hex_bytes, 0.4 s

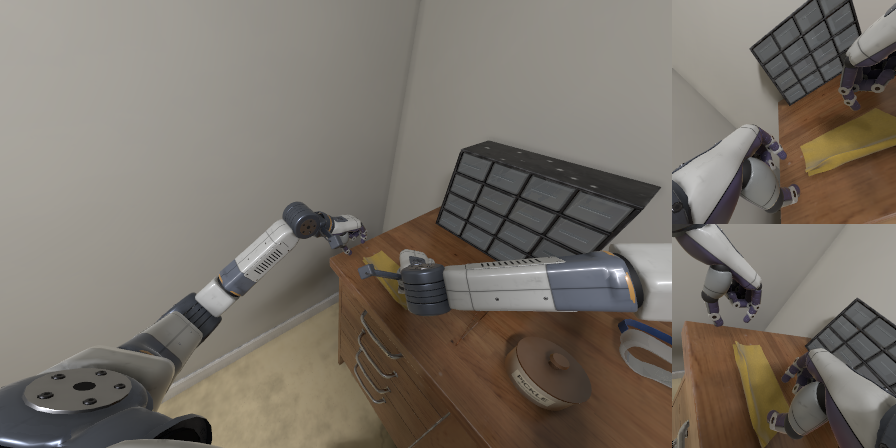R 173 472 374, 6 97 24, 27 -25 93, 28, tips 15 17 124, 15 76 125, 7 43 74, -10 40 66, -22 40 59. L 61 471 498, 29 95 12, -75 30 -59, 24, tips 15 -20 125, 15 -74 125, 6 -43 74, -10 -40 66, -22 -40 59. Base. Camera 1457, 0 61 79, 100 0 0

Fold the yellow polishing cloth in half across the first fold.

8B89CA8889AA88B2D4B5F8008008008008008008008008008008008008087F281171385465378778469ABE7800800800800800800800800800800800800800800800800800800
